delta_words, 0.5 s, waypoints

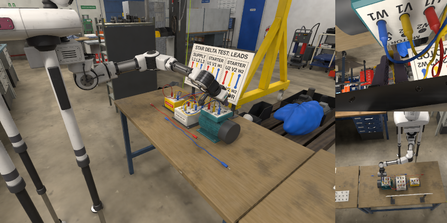R 294 405 847, 60 70 39, -54 0 84, 11. Base. Camera 610, 0 47 88, 100 1 0

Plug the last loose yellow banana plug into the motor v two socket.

R left 1 down 2 tipaway 1 ccw 1 tipright 1 close 11 B500500500
